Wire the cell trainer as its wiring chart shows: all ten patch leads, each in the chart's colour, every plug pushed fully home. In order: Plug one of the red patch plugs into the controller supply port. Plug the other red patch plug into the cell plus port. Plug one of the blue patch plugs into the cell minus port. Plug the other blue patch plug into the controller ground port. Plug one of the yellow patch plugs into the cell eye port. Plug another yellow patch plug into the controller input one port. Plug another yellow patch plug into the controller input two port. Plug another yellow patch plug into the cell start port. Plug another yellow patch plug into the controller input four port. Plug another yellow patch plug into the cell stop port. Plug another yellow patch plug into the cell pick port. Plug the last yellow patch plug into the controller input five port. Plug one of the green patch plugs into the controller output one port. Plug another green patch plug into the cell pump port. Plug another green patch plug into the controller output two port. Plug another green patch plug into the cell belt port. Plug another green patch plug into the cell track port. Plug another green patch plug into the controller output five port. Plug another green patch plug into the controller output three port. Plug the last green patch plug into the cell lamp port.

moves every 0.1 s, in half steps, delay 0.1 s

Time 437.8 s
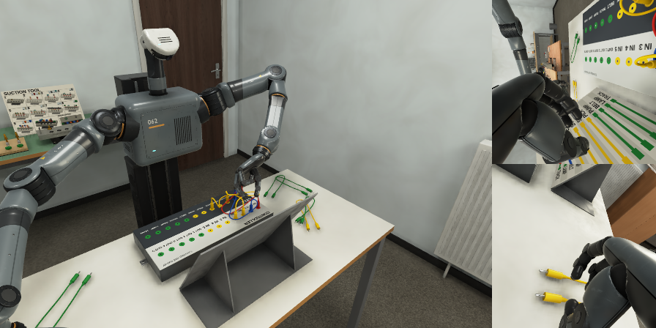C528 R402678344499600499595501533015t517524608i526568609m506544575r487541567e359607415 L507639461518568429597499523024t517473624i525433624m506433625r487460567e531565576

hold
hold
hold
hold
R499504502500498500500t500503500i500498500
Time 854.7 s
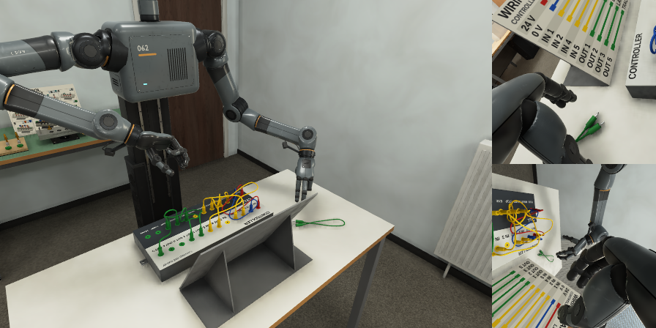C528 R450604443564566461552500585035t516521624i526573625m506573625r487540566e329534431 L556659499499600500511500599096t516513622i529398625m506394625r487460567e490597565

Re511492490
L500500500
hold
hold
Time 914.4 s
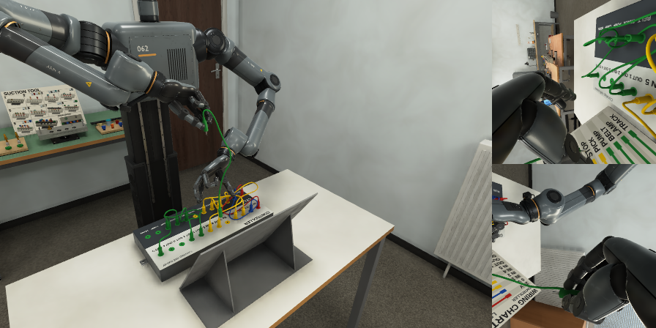C528 R472566435569566469540501591005t517535623i524557625m506557625r487542556e351500421 L478640459524568430595499531096t517512622i529396624m506395625r487460566e524571569

hold
hold
hold
hold
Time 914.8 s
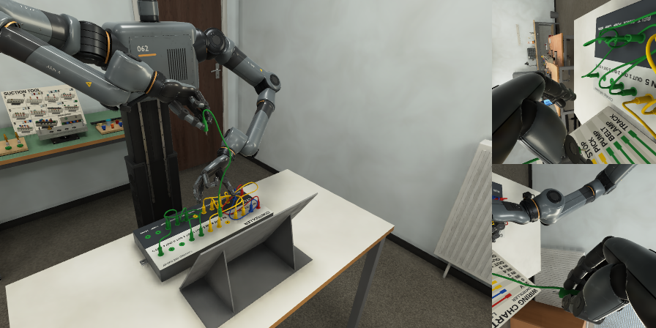C528 R472566435569566469540501591005t517535623i524557625m506557625r487542556e351500421 L478640459524568430595499531096t517513622i529396624m506393625r487460566e524571569

hold
hold
hold
hold
hold
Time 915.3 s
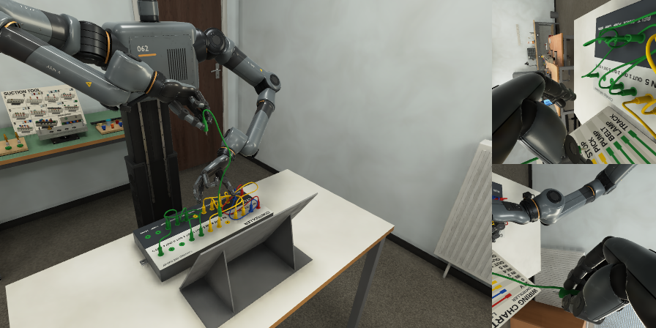C528 R472566435569566469540501591005t517535623i524557625m506557625r487542556e351500421 L478640459524568430595499531096t517513622i529396624m506393625r487460566e524571569

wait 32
Rt501508498i500495498m500494497r500501500
hold
hold
L496502488497496498500t500488502i500505501m500505500
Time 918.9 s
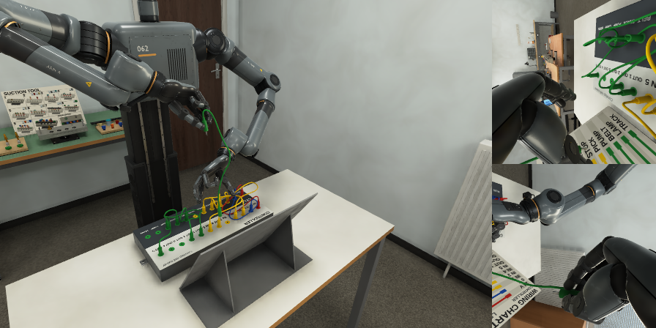C528 R472566435569566469540501591005t517535623i524557625m506556624r486543556e351500421 L478640459524568430595499531096t517513622i529396624m506393625r487460566e524571569

L494506475495492497500t500483502i499510501m500511500
L497506463495488497500t500484501i499510500m500511500
L501504456493484496500t500489500i499507499m500511500
L509502454494486494500t500489500i499507499m500512500e454546491
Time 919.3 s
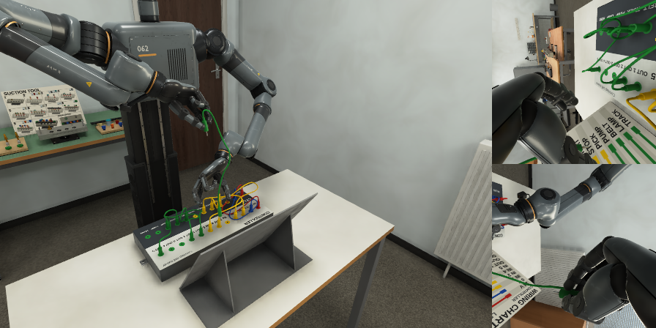C528 R472566435569566469540501591005t517534623i524556624m506556624r486543556e351500421 L477640454528565430593499536076t517497624i528406626m506403625r487460566e518578569

L515500457498492496500t500486500i499510500m500512500
L517498461498496499500t500488500i499511500m500512500
L515498467t500497500i499511500m500512500
L514498478t500499500i499510500m500505500
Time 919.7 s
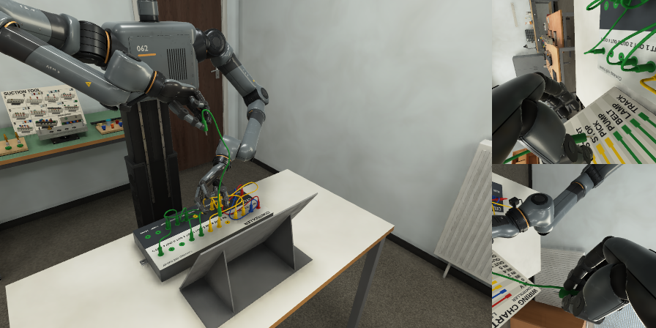C528 R472566435569566469540501591005t517534623i524556624m506556624r486543556e351500421 L480641444535562430590498543049t517483624i527417625m506417625r487460566e512585565

L510498487t500498500i500505500m500506500
L503498495i500503500
L501498498t500499499i500502499m500502499
Lt500495499i500504499m500504499r500500498
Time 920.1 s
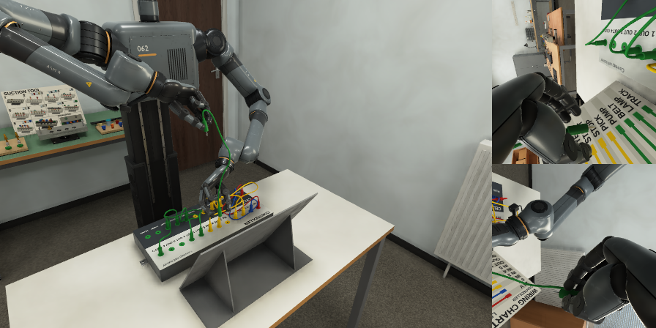C528 R472566435569566469540501591005t517534623i524556624m506556624r486543556e351500421 L482640441535562430590498543038t517481624i526426625m506426625r487460566e513584561

Lt500499500i500501500m500501500r500500501
Li500499500r500500501
Lm500499500r500500501
Lt500498500i500503500m500503500
Lt500495500m500505500
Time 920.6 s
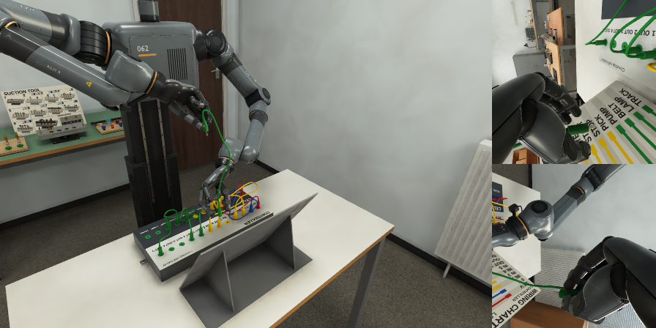C528 R472566435569566469540501591005t517534623i524556624m506556624r486543556e351500421 L482640441535562430590498543035t517479624i526427624m506428625r487460567e513584561

Lt500495500i500504500
Lt500495500i500504500m500505500
Lt500496500i500504500m500505500
Lt500496500i500504500m500505500
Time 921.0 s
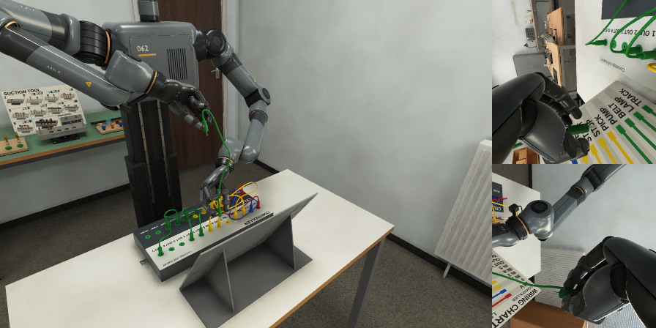C528 R472566435569566469540501591005t517534623i524556624m506556624r486543556e351500421 L482640441535562430590498543025t517474624i525432624m506433625r487460567e513584561

Lt500496500i500504500m500505500
Rt501510497m500496498 Lt500496500i500504500m500505500
Lt500496500i500504500m500505500
Lt500496500i500505500m500505500
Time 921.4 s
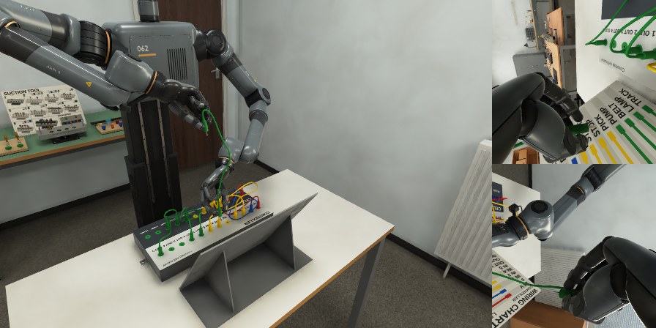C528 R472566435569566469540501591005t517534623i524556624m506556624r486543556e351500421 L482640441535562430590498543015t517469624i525437625m506439625r487460567e513584561

Lt500495500i500505500m500505500
Lt500495500i500505500m500505500
Lt500499500i500501500m500501500
Lt500493498i500504499m500504498r500500499
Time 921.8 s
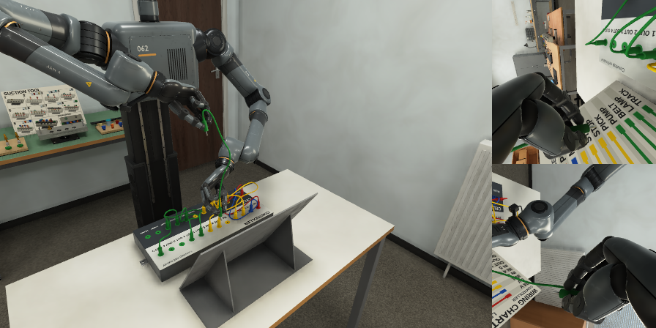C528 R472566435569566469540501591005t517535623i524557624m506556624r486543556e351500421 L482640441535562430590498543007t517466624i525441625m506444625r487460567e513584561

Lt501488496i499506498m500506497r500500497
Lt501487496m500507497
Lr500500497
Lt501489497r500500497
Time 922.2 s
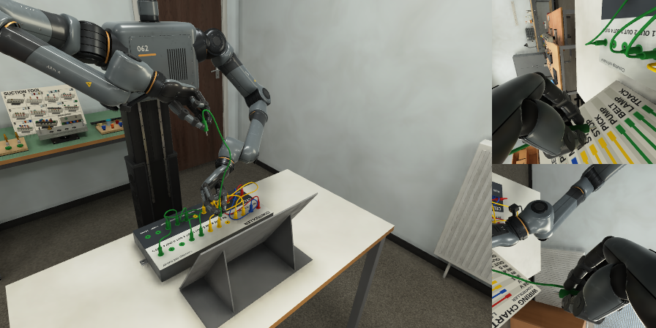C528 R472566435569566469540501591005t517535623i524557624m506556624r486543556e351500421 L482640441535562430590498543005t517465624i524442625m506445625r487460564e513584561

Lr500500497
Lr500500497
hold
Lr500499497
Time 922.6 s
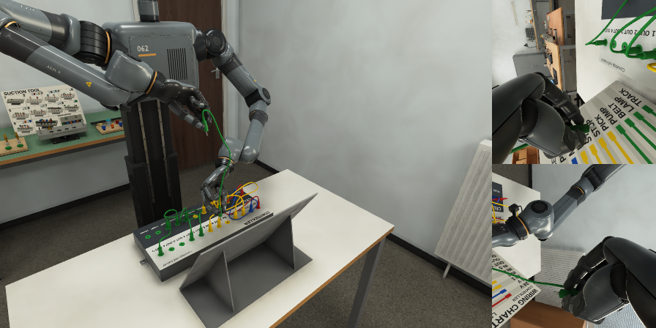C528 R472566435569566469540501591005t517535623i524557624m506556624r486543556e351500421 L482640441535562430590498543005t517465624i524442625m506446625r487460560e513584561

hold
R498502499
R485510491e486512503 L496500500502500501500r500499498
R469518481 L489498498505498503500
R452528471502498501500e459528517 L483498497509498505500
R442534464501496503500 L476498497510496506500
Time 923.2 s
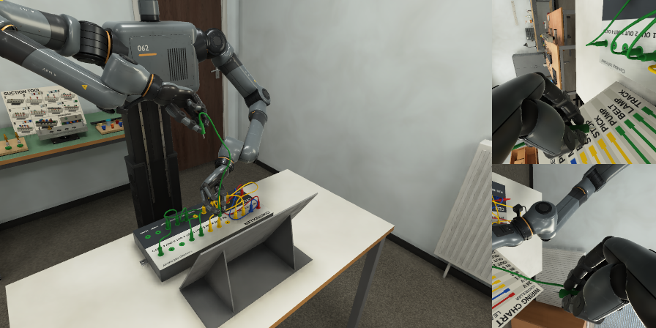C528 R469568433569566469540501591005t517535623i524557624m506556624r486543556e348502422 L481640441535564431590498544005t517465624i524442625m506446625r487458557e512585561

R440540461499496502500 L476496497513496506500
R441544462500496500500 L474494496512496507500
R445548464502496501500 L476498497512498507500
R449550464 L475500499512498507500
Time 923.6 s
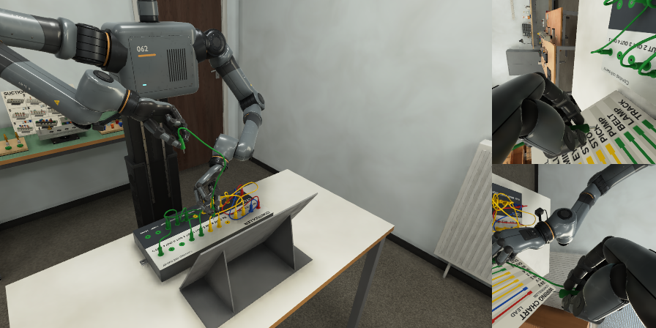C528 R456576425569566471537501593005t517535623i524557624m506556624r486543556e339507427 L476640440533571438589499546005t517465624i524442625m506446625r487458556e507589560

R450550467499496502500 L473498495509496505500
R449552469 L468500495507494504500
R448554470500498500500 L464502497505494503500
R446556474500498500500 L462506498502496501500
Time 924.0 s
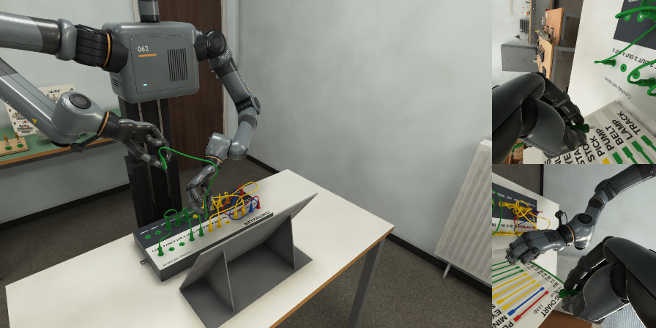C528 R445587418570567473535501594005t517535623i524557624m506556624r486543556e335509429 L470640440531577444588499548005t517465624i524442625m506446625r487458556e502593557

R446556476500496500500 L462510498500496500500e471514494
R451556477 L463512499500494500500
R456558480499498502500 L463514499500494500500
R459562482499496502500 L464514501500494500500
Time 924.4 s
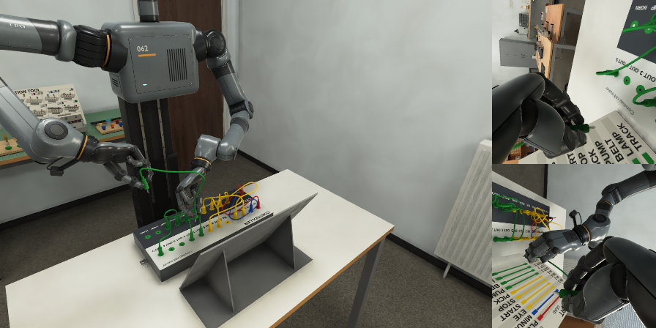C528 R433600412571566475533501594005t517535623i524556624m506556624r486543556e335510429 L462642439533577446586499552004t517465624i524442625m506446625r487458556e495596556

R460566485e509526485 L465518504500494500500
R461570490500498500500 L466522505500494500500
R461574495500496500500 L470526507
R467572496 L474530508500496500500
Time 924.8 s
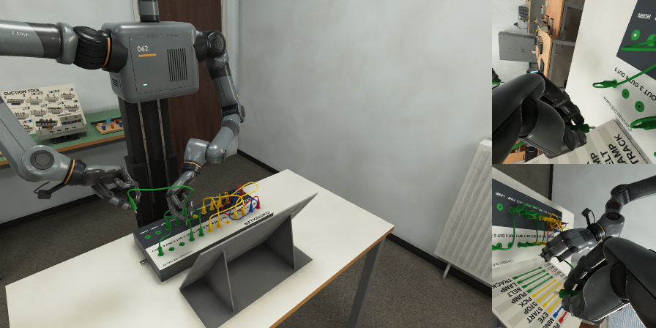C528 R425614409571566477531501595005t517535623i524556624m506556624r486543556e337515426 L454646439536577448583499556004t517465624i524442625m506446625r487458556e486600557

R475566499499498502500 L481532507500494500500
R481558500 L486536508500494500500
R487544502499498502500 L490536505498496499500
R491530504 L491538504
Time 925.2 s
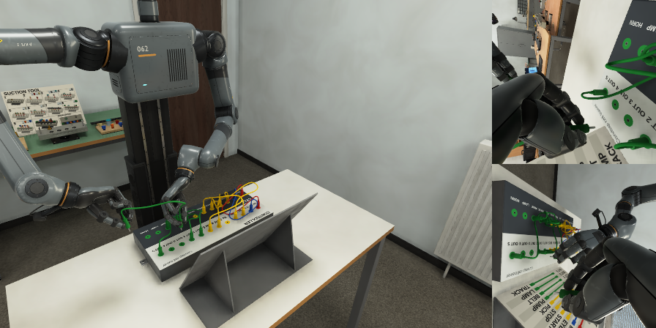C528 R419629408571566478528501596005t517535623i524556624m506556624r486543556e340522422 L449653441538578449581499559004t517465624i524442625m506446625r487458556e479601559

R493514503 L493538503
R497504501 L499538502
L502532501
L500526500
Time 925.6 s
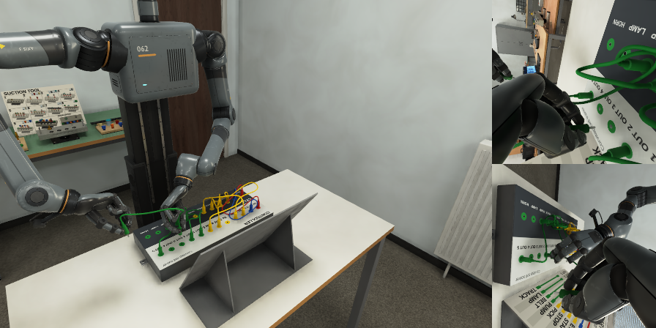C528 R417633409571567478528502596005t517535623i524556624m506556624r486543556e341525421 L448662442539577449581499559004t517465624i524442625m506446625r487458556e477602558

L500520500
L500514500
L500508500
hold
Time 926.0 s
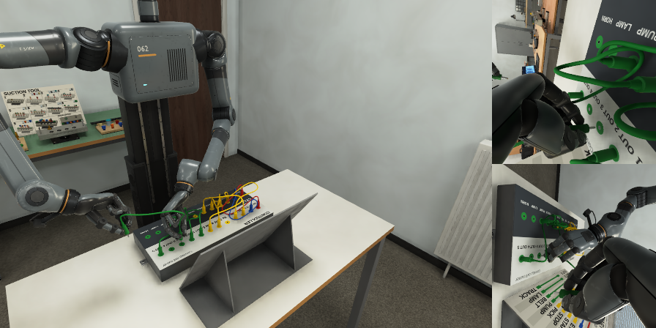C528 R417633409571567478528502596005t517535623i524556624m506556624r486543556e341525421 L448666441538577449581499559004t517465624i524442625m506446625r487458556e477602557

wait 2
L503500499
Rt501510497i500497499m500496499 L504502500
L502504501
L500504500
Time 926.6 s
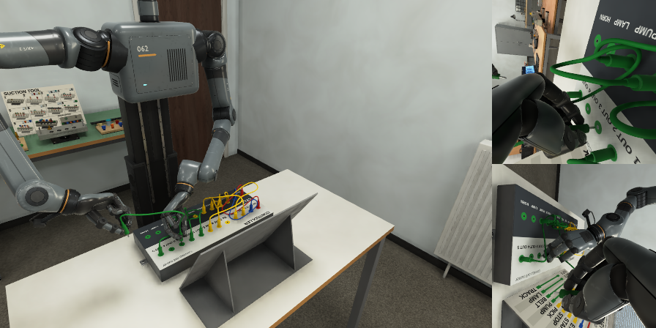C528 R417633409571567478528502596005t517535623i524557624m506557624r486543556e341525421 L449667441538577449581499559004t517465624i524442625m506446625r487458556e477602556

L500504500
L500504500
L500504500
L500504500
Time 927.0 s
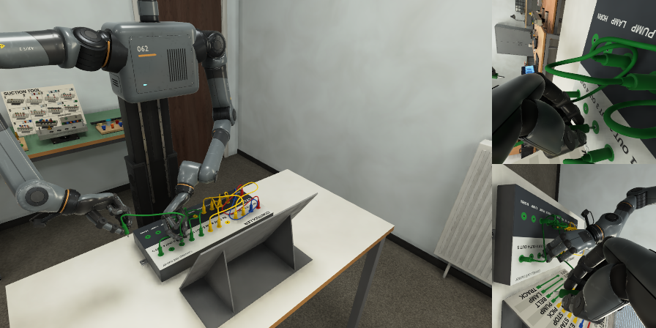C528 R417633409571567478528502596005t517535623i524557625m506557625r486543556e341525421 L449668441538577449581499559004t517465624i524442625m506446625r487458556e477602556

L500506500
L502506501
hold
hold
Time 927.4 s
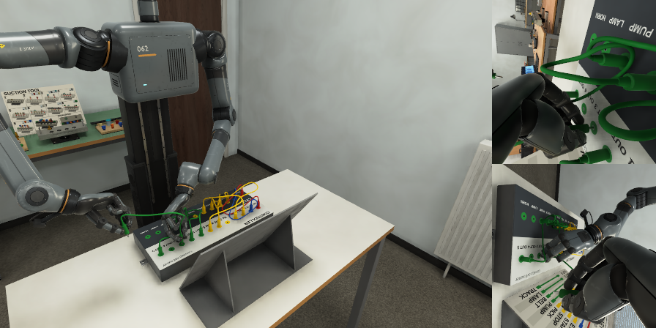C528 R417633409571567478528502596005t517535623i524557625m506557625r486543556e341525421 L449669441538577449581499559004t517465624i524442625m506446625r487458556e478602556

hold
hold
Lt502483494i499509497m500508496r500500501
Lt503474490i499514495m500512494
Lt503473488m500513493
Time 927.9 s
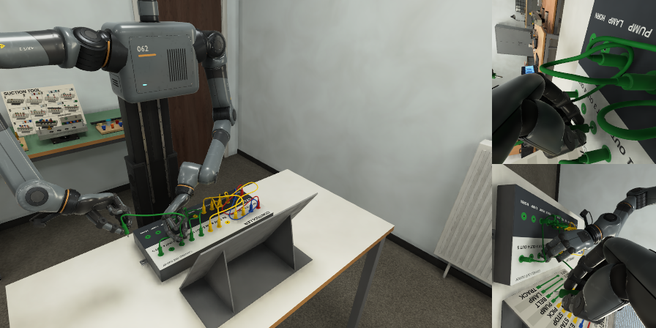C528 R417633409571567478528502596005t517535623i524557625m506557625r486543556e341525421 L449669441538577449581499559004t517464624i524442625m506446625r487458557e478602556

Li499514494r500499500
Rm500494497 L500504500i499515494r500499499
L501508498t504475489
hold
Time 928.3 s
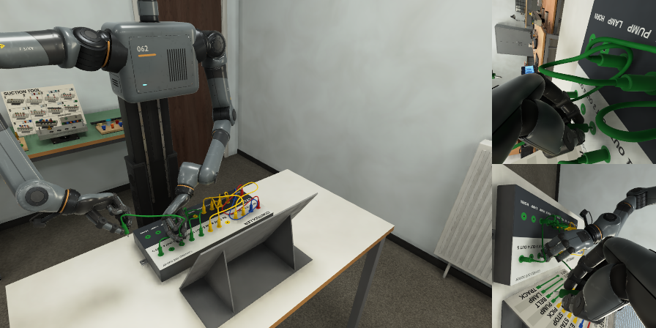C528 R417633409571567478528502596005t517535623i524557625m506557625r486543556e341525421 L449669441538577449581499559002t516462623i525441625m506447624r486457557e478602556

L502510501
L503512499
L501512498
L500512500
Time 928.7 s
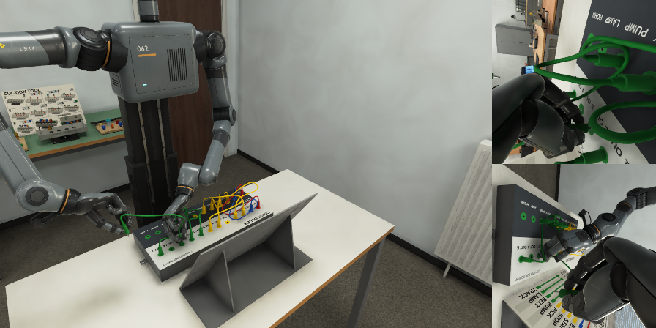C528 R417633409571567478528502596005t517535623i524557625m506556625r486543556e342525421 L449670441538577449581499559002t516462623i525441625m506447624r486457556e477602555

L500514500
L500518500
L502520501
L502522501
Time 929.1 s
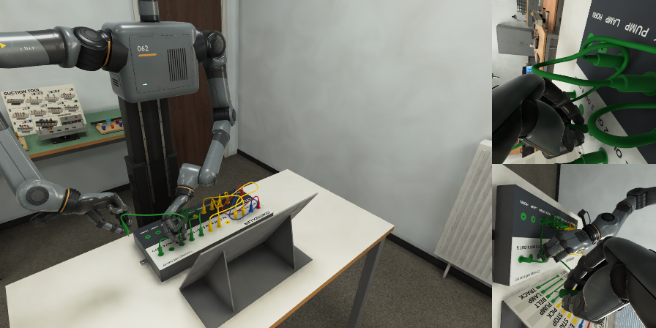C528 R417633409571567478528502596005t517535623i524557625m506556625r486543556e342525421 L448670441538577448581500559002t515463623i524443625m506447624r486457556e477602555

L503524502
hold
hold
hold
L502518504
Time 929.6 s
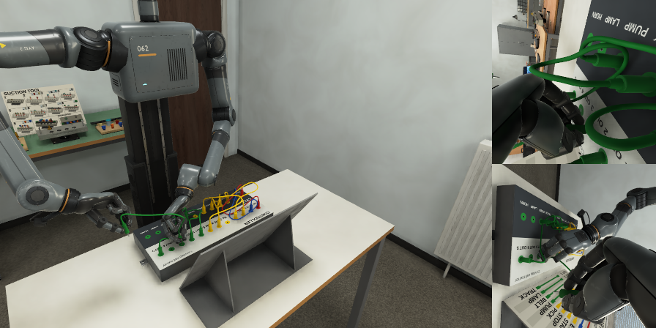C528 R417633409571567478528502596005t517535623i524557625m506556625r486543556e342525421 L448670441538576448581500559002t514463623i524443624m506447624r486457556e477602554

L502514504
L503512502
L503508502
L503508502502500504500
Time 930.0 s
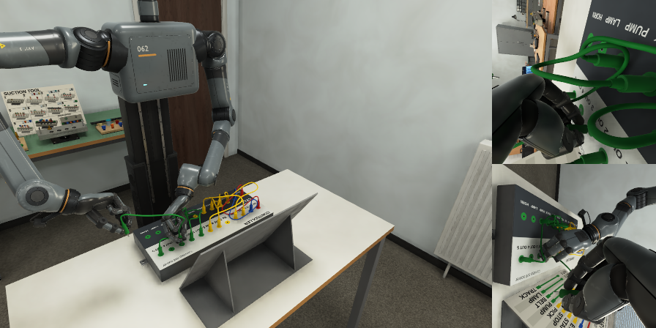C528 R417633409571567478528502596005t517535623i524557625m506556625r486543556e342525421 L448670441538577448581500559002t514463623i524443624m506447624r486457556e477602555

L504508500503500511500
L506508501502500513500
L506508501503500511500e520494494
L504508500503500511500
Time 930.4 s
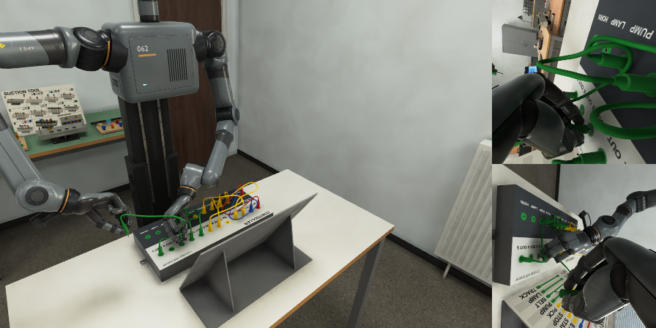C528 R417633409571567478528502596005t517535623i524557625m506556625r486543556e341525421 L449670441532580449580505559002t515463623i524443625m506447624r486457556e481601554

L504508500501500510500
L504510500
L504512500
L503512499
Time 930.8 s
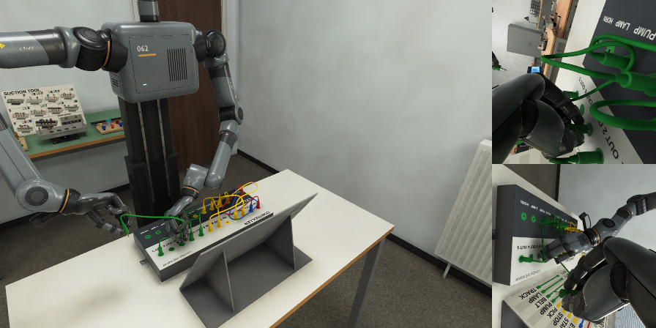C528 R417633409571567478528502596005t517535623i524557625m506556625r486543556e341525421 L449671441528582449580509559001t515463623i524443625m506447624r486457556e485600552

L502514501
L502516501
hold
hold
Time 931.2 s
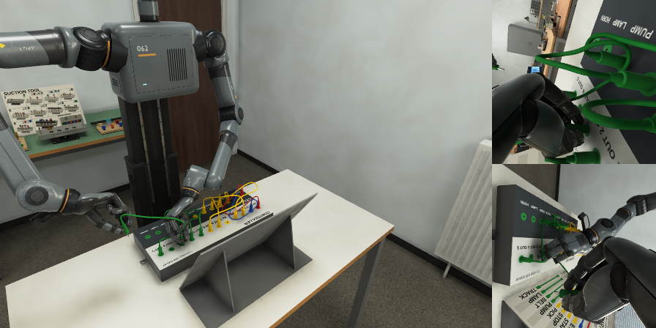C528 R417633409571567478528502596005t517535623i524557625m506556625r486543556e342525421 L449672441528582449580509559001t514463623i524443625m506447624r486457556e485600552

L502510501
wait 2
L502512501
L502514501
L503516502
L503518502
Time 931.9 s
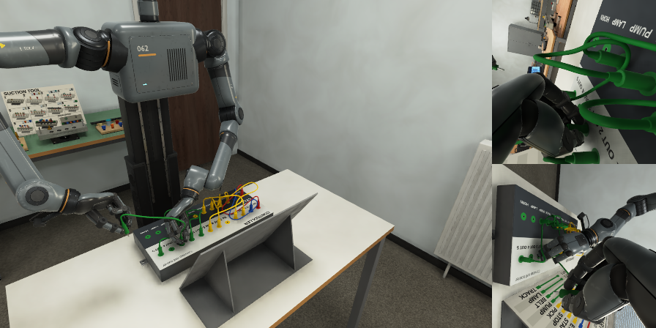C528 R417633409571567478528502596005t517535623i524557625m506556625r486543556e342525421 L449672441528581449580510559001t514463623i524443625m506447624r486457556e485600551

hold
hold
L502514501
L502512501
L502508501
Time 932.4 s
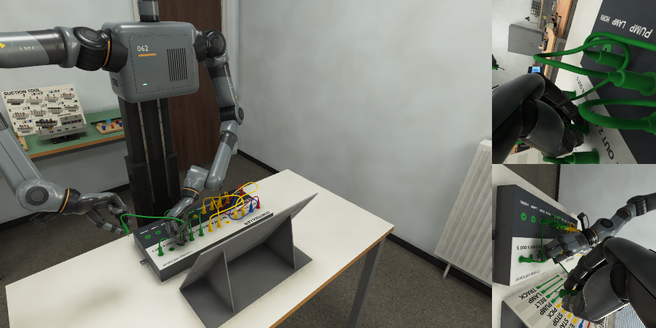C528 R417633409571567478528502596005t517535623i524557625m506556625r486543556e342525421 L449672441528581449580510559001t514463623i524443625m506447624r486457556e486600551

L503506502
hold
Lt505475490i499514495
Lt504483494i499509497m500506496r500501502
L502506501t503498499i500499499m500495499r500503506
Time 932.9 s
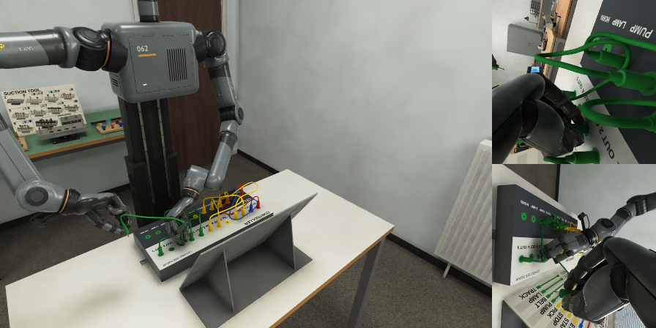C528 R417633409571567478528502596005t517535623i524557625m506556625r486543556e341525421 L449672441528582449580509559001t514463623i524442625m506447624r486457556e485600552

Lt502508501i501493500m500488500r500501506
Lt502510501i501492500m500488500r500502508
Lt502511501i501492500m500490501r500501507
Lt501509500i501492500m500496500r500501507
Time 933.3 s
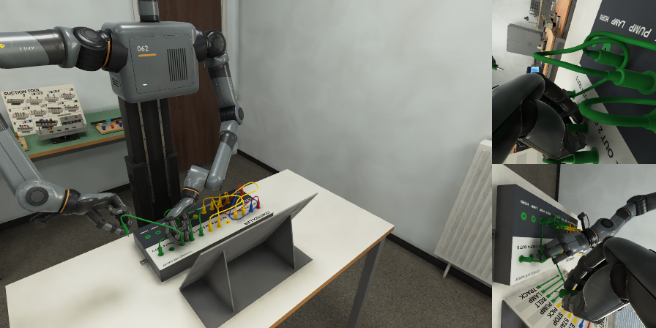C528 R417633409571567478528502596005t517535623i524557625m506556625r486543556e341525421 L449672441528582450580509559015t517468623i525438624m506435624r487460565e485600552

Lt500508500m500499500
Li500496501m500501500r500499502
L504502500t499503501i500496501m500499500r500499499
Lt499494499i500501500m500503499r500500497
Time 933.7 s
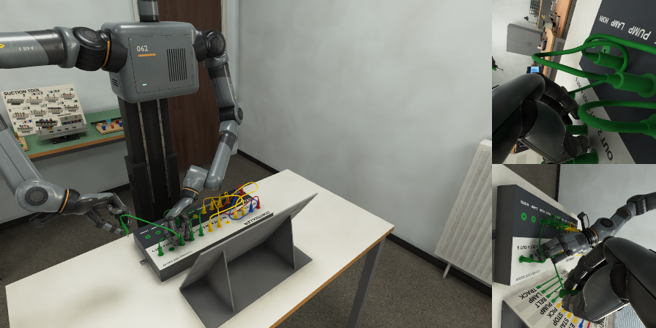C528 R417633409571567478528502596005t517535623i524557625m506556625r486543556e341525421 L449672441528582450580509559023t518472623i525432624m506433624r487460569e485600552

Lt500487497i500505499m500506498
Lt500483495i499508498m500508497r500500497
Lm500505498r500500497
Lt499511503i500499501m500495502r500500501
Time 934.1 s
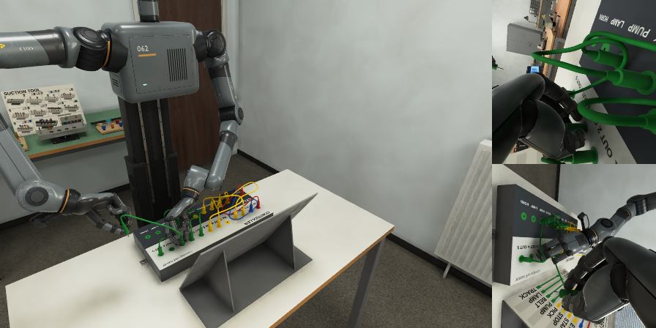C528 R417633409571567478528502596005t517535623i524557625m506556625r486543556e342525421 L450672441528582450580509559008t518462621i525436623m506439622r487460566e485600552

Lt499515504i500496502m500494503
Lt498516503i500495502m500494502
Lt498512502i500496502m500498501
Lt498509501
